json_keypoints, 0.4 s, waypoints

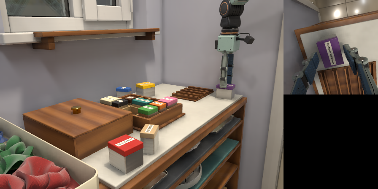R 448 -268 863, 0 0 -100, -7 100 0, 59. Camera 112 670 1080, 62 -74 -27, -77 -64 -3
{"arm": {"points": [447.1, -268.5, 983.2, 450.2, -307.8, 863.2, 444.9, -228.9, 863.2]}}

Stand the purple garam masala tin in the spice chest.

{"arm": {"points": [447.0, -268.3, 983.4, 449.4, -296.3, 863.4, 445.7, -240.3, 863.4]}}
